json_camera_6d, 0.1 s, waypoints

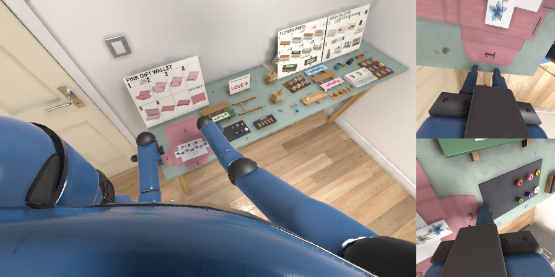R 74 -3 949, 40 30 87, 84 -51 -22, 0. L -266 118 885, -2 49 87, 37 81 -45, 36. Base. Head 13 61. Camera 844, 0 -48 -87
{"right": {"position": [0.074, -0.003, 0.949], "rotation": [-0.374, -0.810, 0.451, 0.835, -0.506, -0.216], "gripper": 0.000}, "left": {"position": [-0.266, 0.118, 0.885], "rotation": [0.929, -0.313, 0.197, 0.369, 0.811, -0.454], "gripper": 0.036}, "base": [0.000, 0.000, 0.000], "head": [0.225, 1.064]}

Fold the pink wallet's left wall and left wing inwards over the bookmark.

{"right": {"position": [0.067, 0.000, 0.950], "rotation": [-0.373, -0.811, 0.451, 0.915, -0.403, 0.033], "gripper": 0.000}, "left": {"position": [-0.265, 0.119, 0.886], "rotation": [0.926, -0.320, 0.201, 0.377, 0.810, -0.449], "gripper": 0.036}, "base": [0.000, 0.000, -0.001], "head": [0.208, 1.057]}
